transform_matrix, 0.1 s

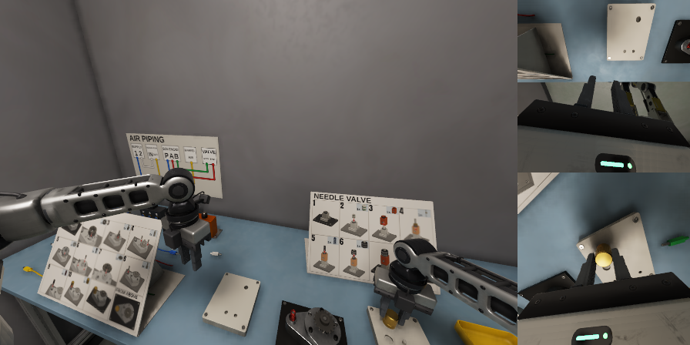R 569 -110 51, 0 0 -100, 0 -100 0, 29. L 329 359 213, 0 0 -100, 0 -100 0, 30. Base. Camera 121 46 565, 82 47 -33, 49 -87 0
right matrix: 1.000 -0.001 0.002 0.569 -0.001 -1.000 0.000 -0.110 0.002 0.000 -1.000 0.051; gripper: 0.029
left matrix: 1.000 0.001 0.001 0.329 0.001 -1.000 0.002 0.359 0.001 -0.002 -1.000 0.213; gripper: 0.030
base: 0.000 0.000 0.000

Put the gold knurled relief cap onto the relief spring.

right matrix: 1.000 -0.001 0.001 0.569 -0.001 -1.000 0.001 -0.110 0.001 -0.001 -1.000 0.056; gripper: 0.000
